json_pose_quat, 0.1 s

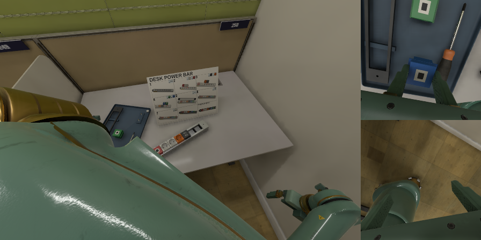R 357 -311 801, 0 0 -100, 0 -100 0, 110. L 60 480 847, -1 1 -100, 46 -89 -1, 43. Base. Head 37 56. Camera 102 43 1424, 45 34 -83, 61 -80 0
{"right": {"position": [0.357, -0.311, 0.801], "rotation": [0.002, 1.000, 0.000, 0.000], "gripper": 0.110}, "left": {"position": [0.060, 0.480, 0.847], "rotation": [0.003, -0.972, -0.236, 0.002], "gripper": 0.043}, "base": [0.000, 0.000, 0.000], "head": [0.650, 0.970]}

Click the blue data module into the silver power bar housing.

{"right": {"position": [0.358, -0.311, 0.801]}, "left": {"position": [0.100, 0.450, 0.854], "rotation": [-0.002, -0.981, -0.193, 0.004], "gripper": 0.033}}
